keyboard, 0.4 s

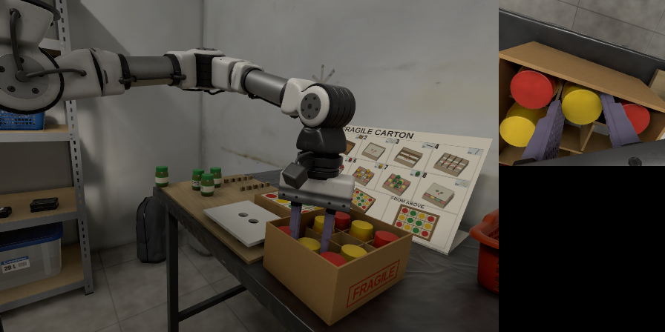R 114 214 388, 0 100 0, -92 0 40, 39. Base. Camera 302, 1 22 98, 100 -6 0

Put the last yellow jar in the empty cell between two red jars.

> f1 z15
